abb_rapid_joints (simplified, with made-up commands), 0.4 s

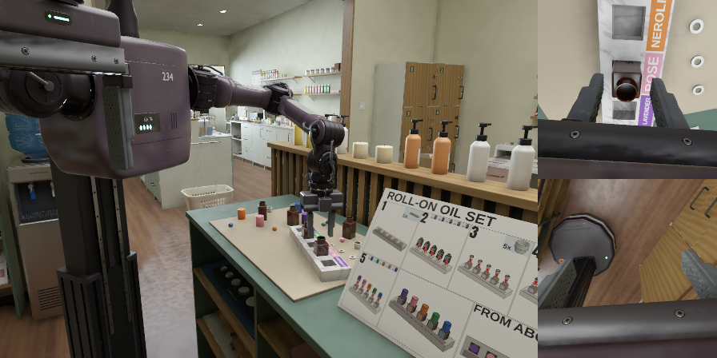R joints -5 131 15 106 -84 41 116, 403 -401 426, 0 0 -100, 0 -100 0, 110. L joints 76 71 -98 109 -71 -11 71, 399 330 100, 0 0 -100, 83 56 0, 48. Torso joints 864. Base. Camera 666 -571 478, -42 88 -23, 90 43 -1
T_ROB_R: MoveAbsJ [-4.8,130.7,14.7,106.4,-84.0,40.9,115.9], v10, fine, tool0;
T_ROB_R: g_MoveTo 110.0;
T_ROB_L: MoveAbsJ [76.3,71.0,-97.6,109.2,-71.4,-10.9,71.0], v10, fine, tool0;
T_ROB_L: g_MoveTo 47.7;
Set_torso [864.4];
Set_base [0.0,0.0,0.0];

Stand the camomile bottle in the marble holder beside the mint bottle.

T_ROB_R: MoveAbsJ [-5.0,130.7,14.7,106.3,-84.0,40.9,115.9], v10, fine, tool0;
T_ROB_L: MoveAbsJ [77.5,87.4,-96.2,115.4,-72.8,-8.5,45.5], v300, fine, tool0;
